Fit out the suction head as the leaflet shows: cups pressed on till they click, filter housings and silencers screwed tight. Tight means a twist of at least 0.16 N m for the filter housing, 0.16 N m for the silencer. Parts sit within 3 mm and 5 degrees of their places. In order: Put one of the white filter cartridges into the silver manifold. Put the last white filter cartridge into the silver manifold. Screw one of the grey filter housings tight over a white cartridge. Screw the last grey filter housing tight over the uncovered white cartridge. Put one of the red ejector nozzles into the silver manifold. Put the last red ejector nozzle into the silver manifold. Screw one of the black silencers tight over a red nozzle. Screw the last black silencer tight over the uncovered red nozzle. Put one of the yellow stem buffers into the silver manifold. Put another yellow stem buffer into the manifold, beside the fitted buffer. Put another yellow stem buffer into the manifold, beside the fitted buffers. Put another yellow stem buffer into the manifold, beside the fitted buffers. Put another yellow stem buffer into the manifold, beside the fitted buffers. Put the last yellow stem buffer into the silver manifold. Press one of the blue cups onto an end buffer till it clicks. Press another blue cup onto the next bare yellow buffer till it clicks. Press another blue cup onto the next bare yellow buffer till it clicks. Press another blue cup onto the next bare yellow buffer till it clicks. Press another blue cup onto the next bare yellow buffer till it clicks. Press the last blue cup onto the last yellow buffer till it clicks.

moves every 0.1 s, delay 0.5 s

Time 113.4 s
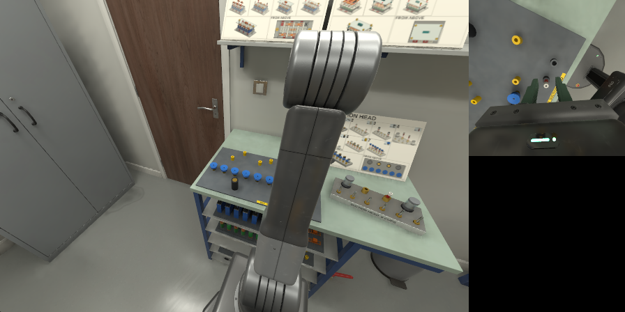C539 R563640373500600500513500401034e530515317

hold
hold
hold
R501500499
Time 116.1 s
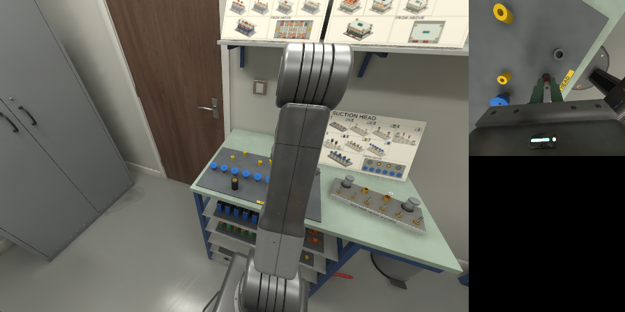C539 R557655372500600500516500401013e530519328

R501473499
R505463499
R518461500500499500500
R531465502
R541474504
R547482504
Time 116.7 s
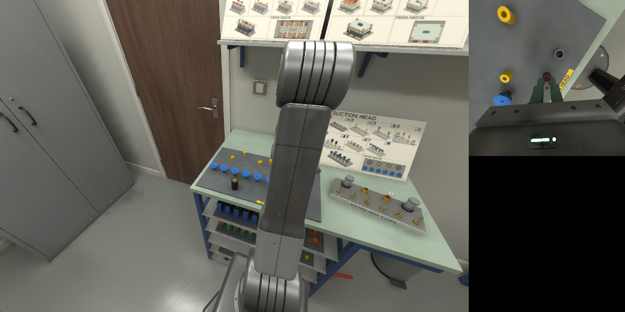C539 R557652373500600500516500401012e530518326

R550489504
R550493504499499500500
R550495504
R551497504500499499500
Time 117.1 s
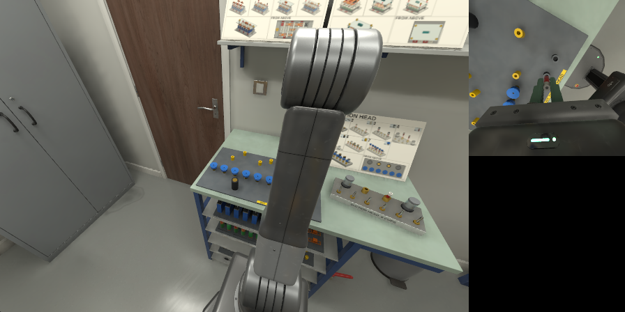C539 R565636373500600501517501401012e530514315

R551499503
R551500504
R551500504
R550500504
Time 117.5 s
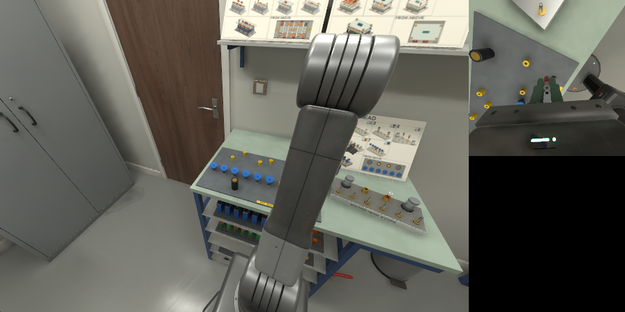C539 R586630375499600500517500402012e538516319

R550501504500499499500
R550502504
R547503503
R543505503
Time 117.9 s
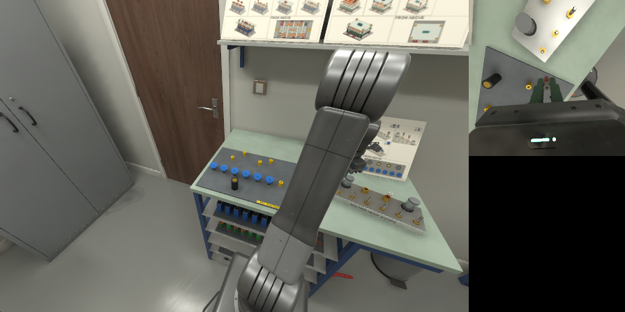C539 R609630377499600500518500402012e550522325

R534507502
R524508501
R512507501501499500500
R503507500
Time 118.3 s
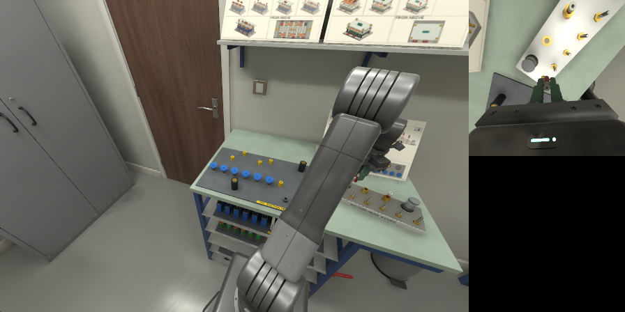C539 R631630379500600499519500402012e564530331

R499504500500500499500
hold
hold
R499498499
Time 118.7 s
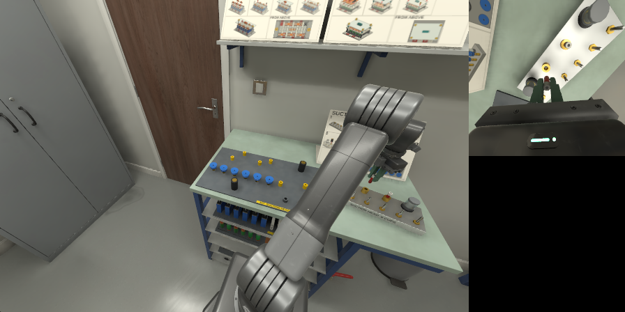C539 R647634380500600500519500402012e574539335

hold
R499499499
hold
R498499499
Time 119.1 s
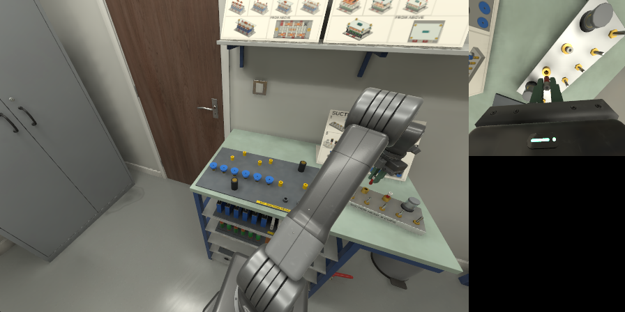C539 R648636381500600500520500402012e575540336

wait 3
R498505501
R498511501
R498517501
R498520500
R498519499
R499515499
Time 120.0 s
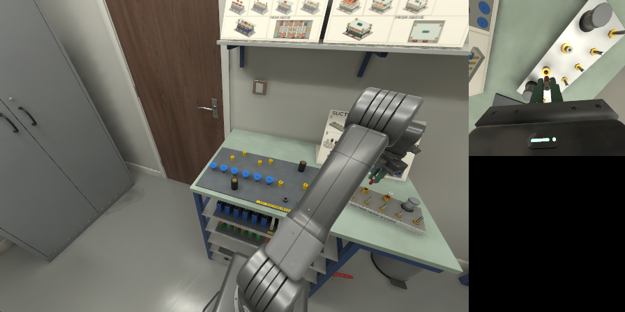C539 R648636380500600500520500402012e575540336

R499512499
R499510500
R499505500
R498501499
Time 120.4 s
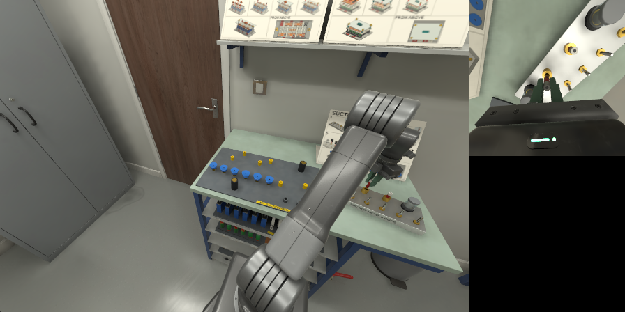C539 R647642381500600500520500402012e577542338

hold
hold
R499500499500500501515
R499500499500500501513
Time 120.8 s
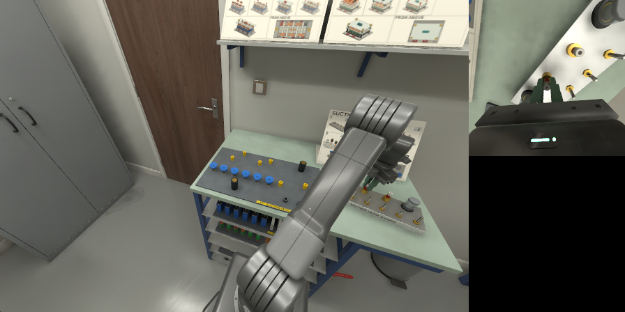C539 R647649381500600500520500402012e578545339

R499500499500500500500
hold
hold
hold
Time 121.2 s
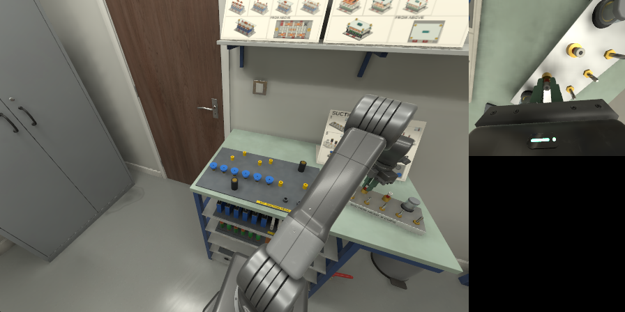C539 R647649381500600500520500402012e578545339

hold
R498499500
hold
hold
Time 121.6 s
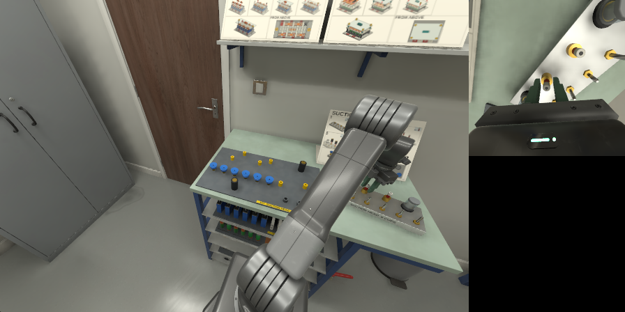C539 R647650381500600500520500402025e578545339

hold
R499492499
R499485499
R497477501
R494474504
R482477512500498500500
R470483520500497500528
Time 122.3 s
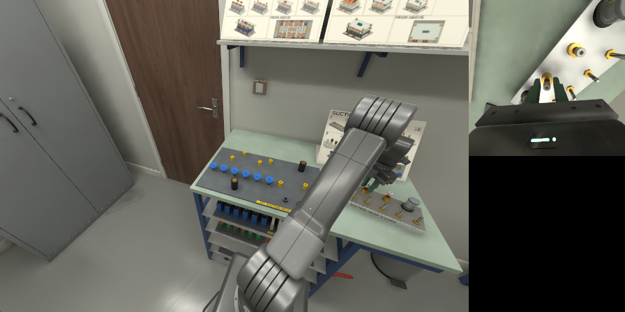C539 R647650381500600500520500402025e578545339

R461490526500497500500
R458493529500497500500
R456496530500497500500
R456497530500497500500
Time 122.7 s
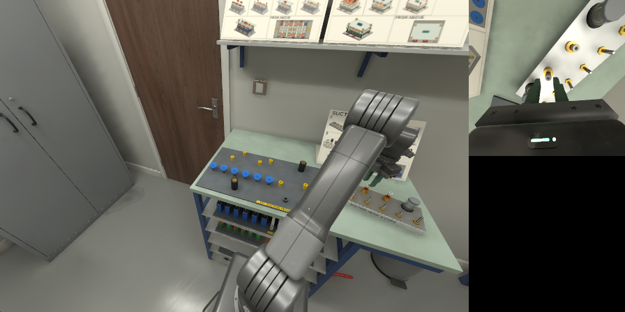C539 R646640382500600500520500402025e576541337

R456499530500497500500
R457500530500497500500
R457501530500497500500
R457502530501496500500
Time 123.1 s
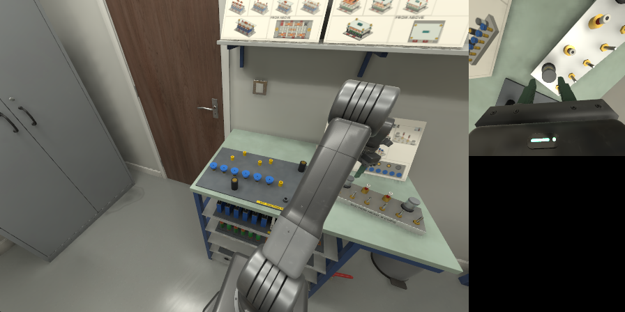C539 R629636394500600500525500403053e566537340

R459505528501496501500
R462508525500497501500
R471511520500498500500
R480512513
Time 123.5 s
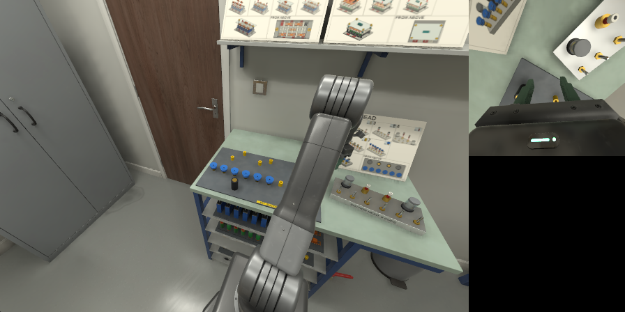C539 R610636407500600499529499404053e556536345

R490511506
R496509502
hold
hold
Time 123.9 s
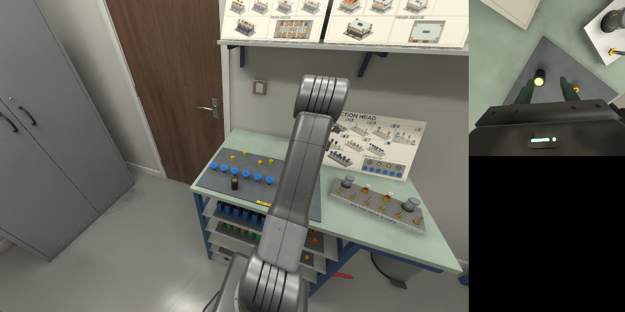C539 R593639419500600499534499406053e548537351

hold
hold
R500500499
R501500499
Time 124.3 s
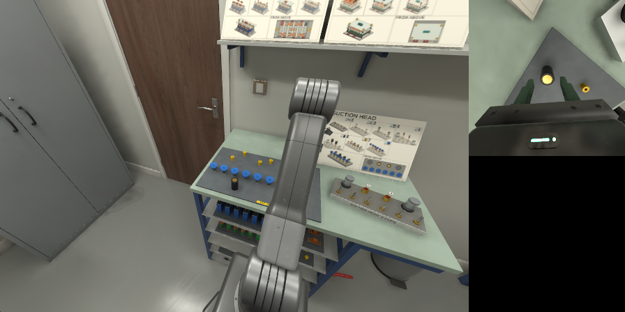C539 R590644422500600500534500406053e546539354

hold
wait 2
R499503499
R498509498
R499517498
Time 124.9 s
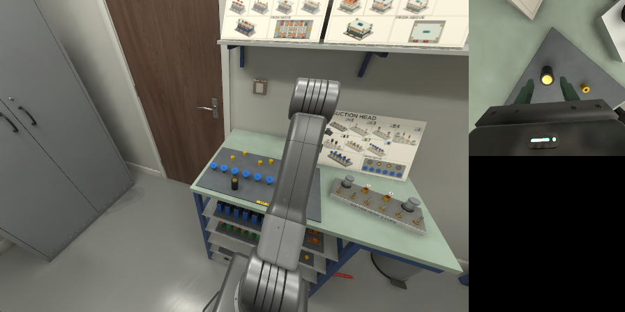C539 R590644422500600500534500406053e546539354

R499521499
R499518499
R499511499
R500504499
hold
